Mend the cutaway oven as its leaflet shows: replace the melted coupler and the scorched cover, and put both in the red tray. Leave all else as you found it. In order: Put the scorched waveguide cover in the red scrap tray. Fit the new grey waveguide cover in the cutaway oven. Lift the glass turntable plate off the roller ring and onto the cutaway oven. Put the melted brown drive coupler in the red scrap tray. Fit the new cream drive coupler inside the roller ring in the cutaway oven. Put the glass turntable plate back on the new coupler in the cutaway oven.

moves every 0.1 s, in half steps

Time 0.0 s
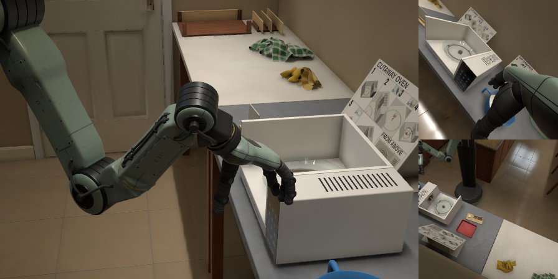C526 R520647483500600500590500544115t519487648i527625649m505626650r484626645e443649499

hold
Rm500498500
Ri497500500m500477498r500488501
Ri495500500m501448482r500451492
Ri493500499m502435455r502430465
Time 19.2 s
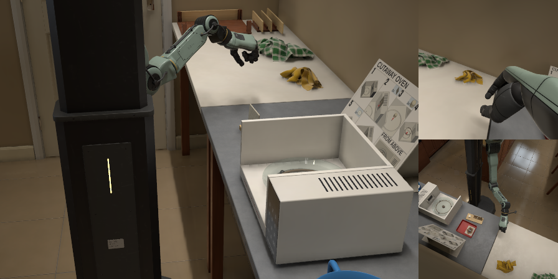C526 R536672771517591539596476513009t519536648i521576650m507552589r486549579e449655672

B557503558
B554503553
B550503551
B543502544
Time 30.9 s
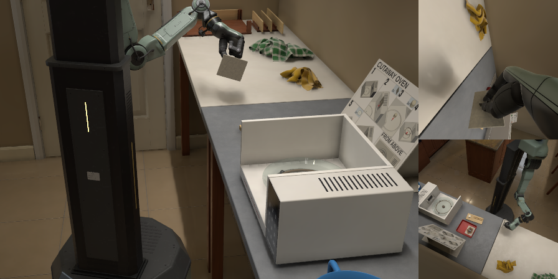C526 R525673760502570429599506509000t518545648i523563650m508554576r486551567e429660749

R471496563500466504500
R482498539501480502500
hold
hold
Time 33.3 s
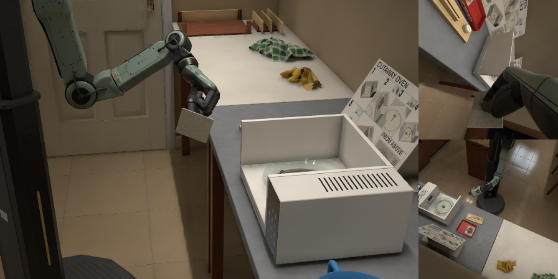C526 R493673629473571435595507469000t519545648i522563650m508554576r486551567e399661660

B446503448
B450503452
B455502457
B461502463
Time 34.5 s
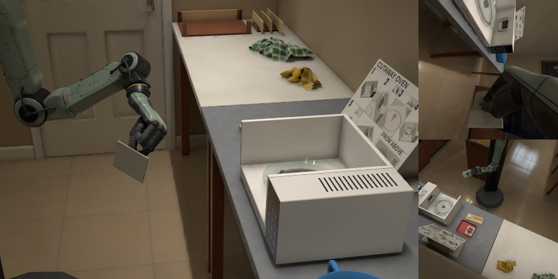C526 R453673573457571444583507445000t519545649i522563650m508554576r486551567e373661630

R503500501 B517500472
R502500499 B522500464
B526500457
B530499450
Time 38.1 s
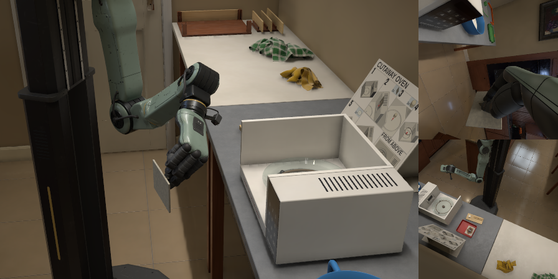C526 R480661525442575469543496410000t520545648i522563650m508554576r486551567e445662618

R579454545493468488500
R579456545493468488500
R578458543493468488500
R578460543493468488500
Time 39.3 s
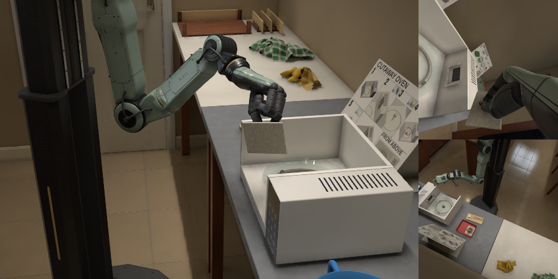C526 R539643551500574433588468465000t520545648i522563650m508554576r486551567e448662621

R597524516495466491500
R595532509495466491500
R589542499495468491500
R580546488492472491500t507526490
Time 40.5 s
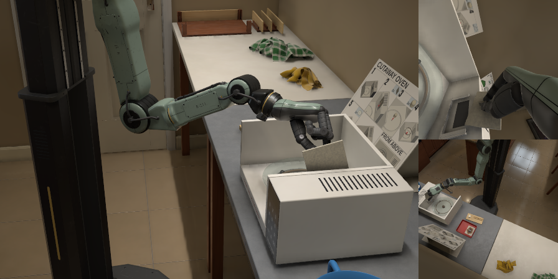C526 R572658550532566432591459503000t520545649i522563650m508554576r486551567e452661618

hold
R502498499496496505500
R503496498493490511500
R503494498492488514500
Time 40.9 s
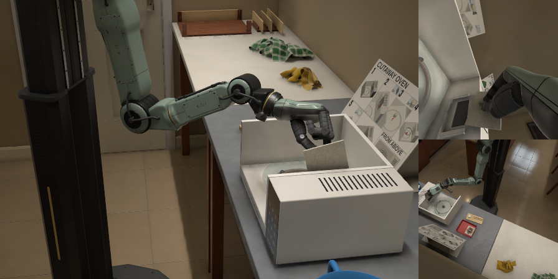C526 R572658549532566432592461506000t520545649i522563650m508554576r486551567e453661617

R502496499492490514500
R501500497493492511500
R500500493495494508500
R501502490496496505500
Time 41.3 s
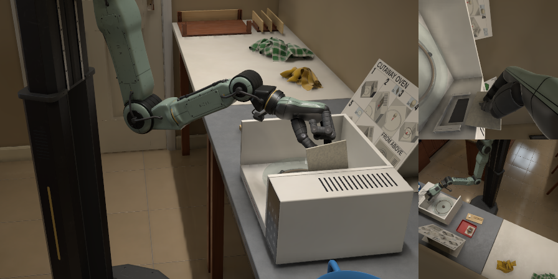C526 R573657549531565430594470515000t521545649i522563650m508554576r486551567e455660616

R502506492
R501510494
R501510497500502500500t506526490i505473488
R501512497
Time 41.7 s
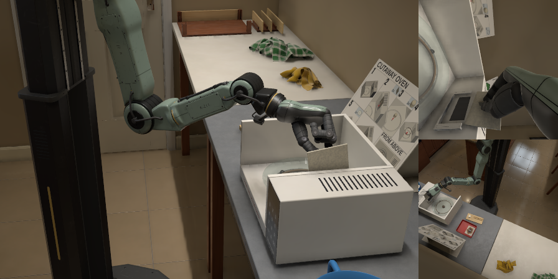C526 R573659547530564430595472516000t521545649i522563650m508554576r486551567e456660616

R502512499501500502500
R499508498502502503500
R498504497500504504500
R496504498499506506500
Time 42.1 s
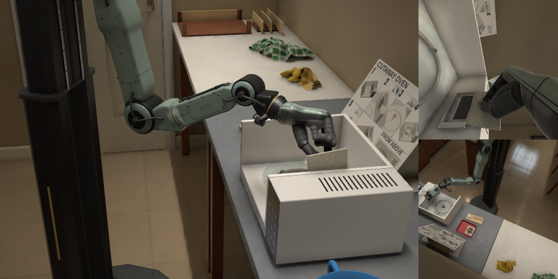C526 R573661547528566430596474514000t521544649i523563650m508554576r486551567e456660615

R496502498499508506500
R499504498500506507500
R502508499500502507500
R503510498499500506500
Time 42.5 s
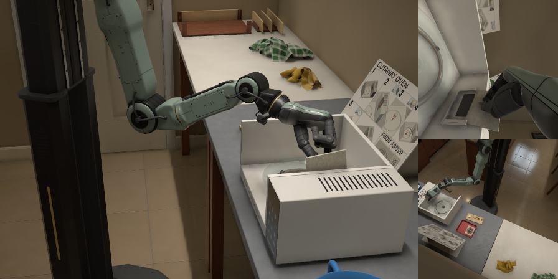C526 R573662547522566429597479510000t521544649i523563650m508554576r486551567e458660615

R502510499500500504500
R502508499500500504500
R502508499500500504500
R502508499500500504500
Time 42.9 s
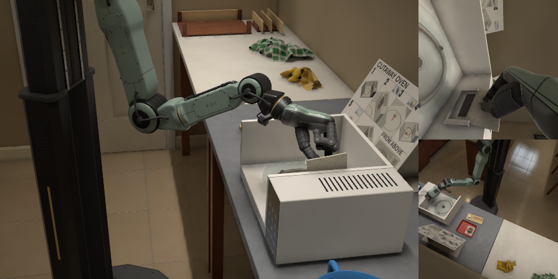C526 R573664547520567429598482511000t521544649i523563650m508554576r486551567e459659615

R500508500500500504500
R500506500
hold
hold
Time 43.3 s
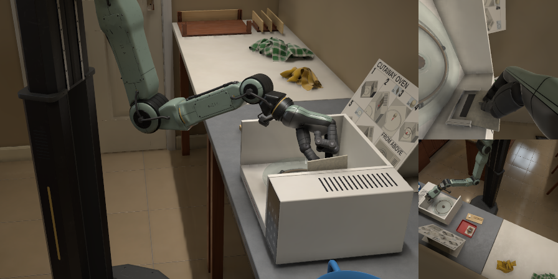C526 R573665547519568429598484511000t521544649i523563651m508554576r486551567e460659615

hold
R501508497502498503500
R503516498504496507500t504526490i505473487
R503518498506496506500
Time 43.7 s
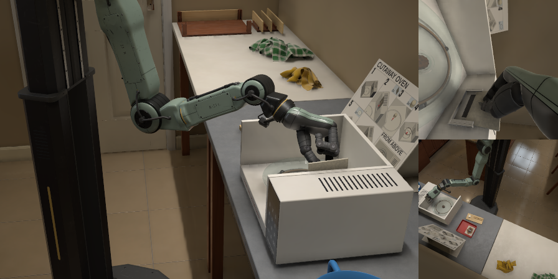C526 R574668547518570431598487512000t521544649i522562650m508554576r486551567e461659614

R503516498505496504500
R502520499
R502526499501498502500
R502526499
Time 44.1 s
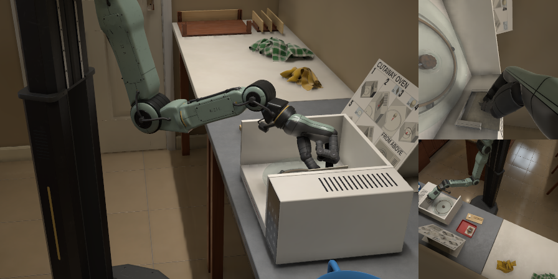C526 R574673547518572432598488514000t520544649i522562650m508554576r486551567e461659614

R502522499
R500518500
R500512500
R500510500
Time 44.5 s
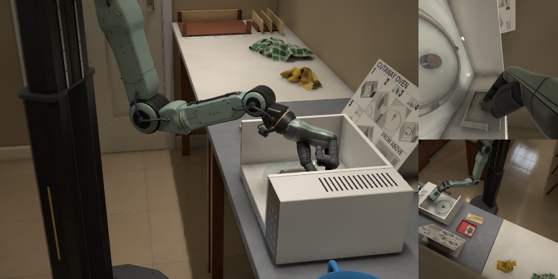C526 R574676547518571432598488514000t520544649i522562650m508554576r486551567e460659614

R498510501
hold
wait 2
Rt504520493i504479491
Rt501507498i501493498
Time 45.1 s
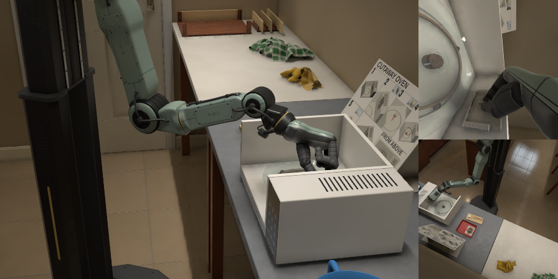C526 R574677547518571432598488514000t520544649i522563650m508554576r486551567e459659614

Rt500499500i500501500
hold
Rt500499500i500500499
Rt501499500i500500499
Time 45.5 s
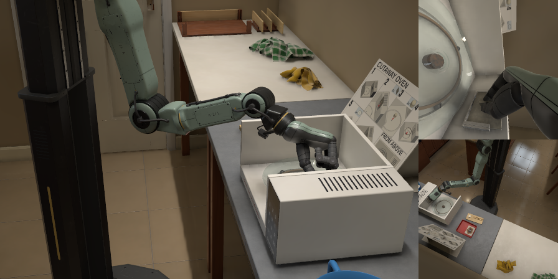C526 R574677547518572432598488514000t519542649i522565650m508554576r486551567e459659614

Rt501497500i500502500
Rt500493500i499509500m500499503r500499503
Rt500491499i499512499m500498505r500497507
Rt500495500i499509500m500499509r500497508
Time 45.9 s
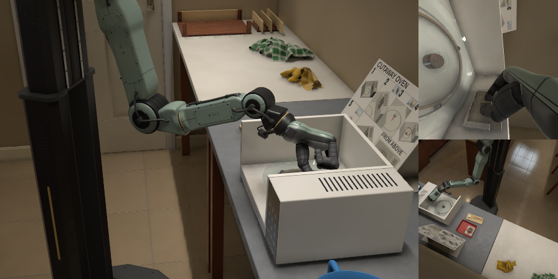C526 R574677547518572433598488514009t520535648i521574650m508553580r486549572e459659614

Rt500499500i499504500m500501506r500498508
Rt500502500m500500504r500500505
R501498502m500500503r500500504
R499492514m499500503
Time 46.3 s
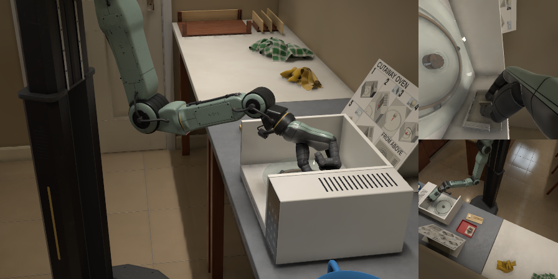C526 R574677547518572433598488514009t520536648i521576650m508553586r486548579e459659614

R497484530
R496480535m500500503
R495478534m500500502
R495486519m500500502
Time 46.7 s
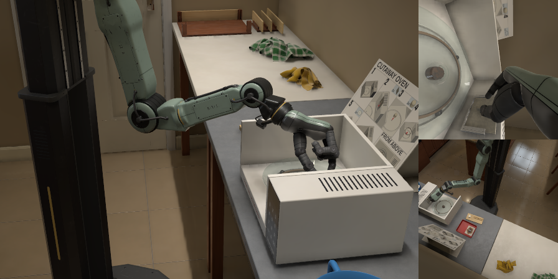C526 R573673555518571432598488514009t520536648i521576650m508553589r486548580e458660616

Rm500500501
hold
hold
hold
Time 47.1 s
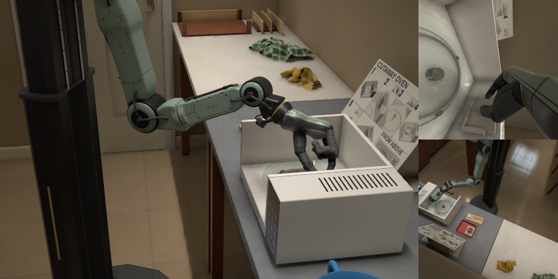C526 R573673554518572433598488514009t520536648i521576650m508553589r486548580e458660617

Rt499495502i500507502m500500504r500500501
Rt499480503i500521503m499504524r500498515
Rt500466502i503536501m497529550r498513545
Rt501462498i504535498m497556552r497546562
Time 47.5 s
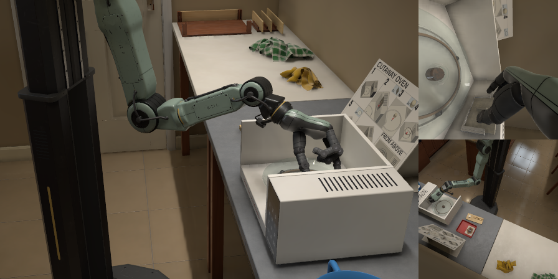C526 R573673555518572433598488514054t519511652i522604653m506565628r486550611e458660617

Rt501471497i506525497m498567534r497575548
Rt500482496i504514497r499565521
Ri503508498m500522501
Ri501504499m500507500r500513498
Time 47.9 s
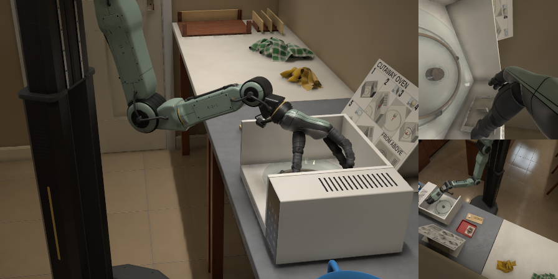C526 R573673555518572433598488514115t520488648i527624649m505624650r484623646e458660617

R497500502503498498500t500502501i500497501m500498500r500500499
R479502515512492493500t500506501i500491501m500493500r500495499
R460504527519486486500t500509501i500488501m500489500r500491500
R451506528524484483500t500511501i500489500m500489500r500490500
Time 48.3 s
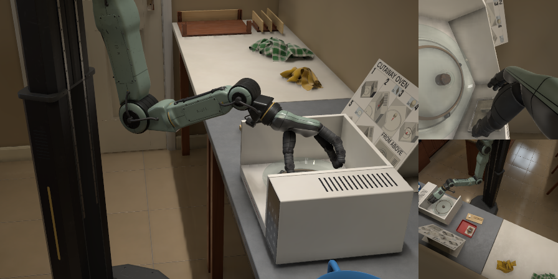C526 R568673559528576442596479520101t520495649i527614650m505616650r484618645e452661618

R450508526526486481500t500511500i500490500m500489500r500489500
R452512521526486481500t500511500i500490500m500489500r500489500
R453514515527486483500t500511500i500490500m500489500r500489500
R452512513529488482500t500511500i500490500m500489500r500489500
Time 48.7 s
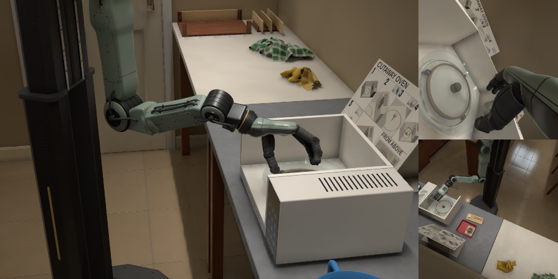C526 R558676565545581462589462524074t520509649i527601650m505602650r484604645e440662623

R451512512528490480500t500511500i500490500m500489500r500489500
R451514509528490480500t500510500i500489500m500489500r500489500
R451518509528488480500t500509500i500489500m500489500r500489500
R454524512526488481500t500509500i500489500m500489500r500489500
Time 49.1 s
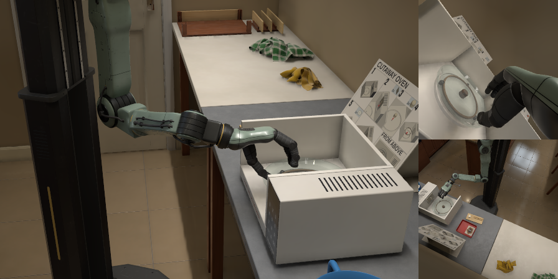C526 R547679568560579484580444521049t519521649i527588650m505588650r484590646e433662629

R456528513526490481500t500509500i500489500m500489500r500489500
R456532513528490480500t500510500i500493500m500495500r500495500
R456536513527490479500t500510500i500495500m500495500r500495500
R461544513526492477500t500505499i500494499r500496500
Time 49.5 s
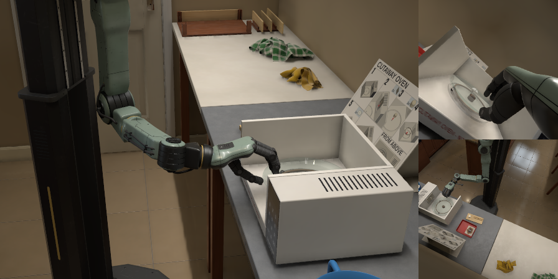C526 R538685572572569503568428514028t520532649i527579650m505580650r484581646e432662634

R465546512523494481500t500500499i500498500m500498500r500498500
R481530507514496489500t500501500m500499500r500498500
R495512503t500506499i500498499m500498499
Rt501513498i500494498m500496499
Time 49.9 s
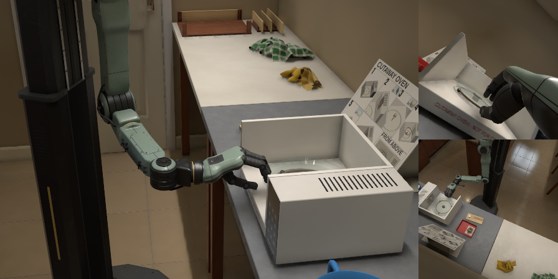C526 R535690574577562511562422509022t520536648i527575650m505577650r484578646e432662634

Rt500500501i500501500m501500500
R503502501t500497501m500501501
R509506504501500497500
R518512506501500494500m500501500
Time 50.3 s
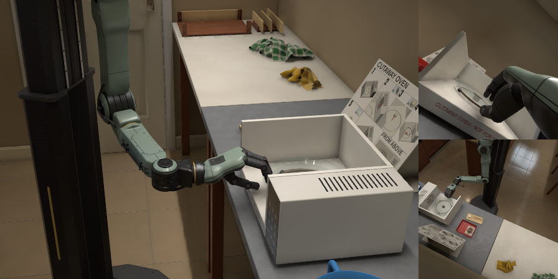C526 R536691575578562511561421509023t520535649i527577650m505578650r484578646e432662634

R520514506501500494500t500499500
R519514505501500494500
R518508503
R515502502
